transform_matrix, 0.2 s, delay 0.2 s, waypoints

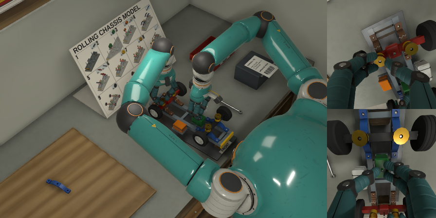R 390 -53 111, 1 0 -100, -8 100 0, 5, tips 0 -11 146, 12 12 147, -12 11 147. L 526 -13 117, 0 0 -100, -38 -93 0, 11, tips 0 14 144, 12 -15 146, -12 -13 146. Base. Camera -258 808 1315, 46 -49 -74, -73 -68 -1
right matrix: -0.997 -0.081 0.005 0.390 -0.081 0.997 0.005 -0.053 -0.006 0.004 -1.000 0.111; gripper: 0.005; thumb: 0.000 -0.011 0.146; index: 0.012 0.012 0.147; middle: -0.012 0.011 0.147
left matrix: 0.925 -0.379 0.000 0.526 -0.379 -0.925 0.001 -0.013 -0.001 0.000 -1.000 0.117; gripper: 0.011; thumb: 0.000 0.014 0.144; index: 0.012 -0.015 0.146; middle: -0.012 -0.013 0.146
base: 0.000 0.000 0.000

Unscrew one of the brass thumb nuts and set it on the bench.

right matrix: -0.997 -0.082 -0.001 0.391 -0.082 0.997 -0.001 -0.053 0.001 -0.001 -1.000 0.098; gripper: 0.011; thumb: 0.000 -0.015 0.148; index: 0.012 0.015 0.149
left matrix: 0.971 0.239 0.000 0.530 0.239 -0.971 -0.001 -0.015 -0.001 0.001 -1.000 0.117; gripper: 0.000; thumb: 0.000 -0.008 0.133; index: 0.012 0.005 0.137; middle: -0.012 0.003 0.138
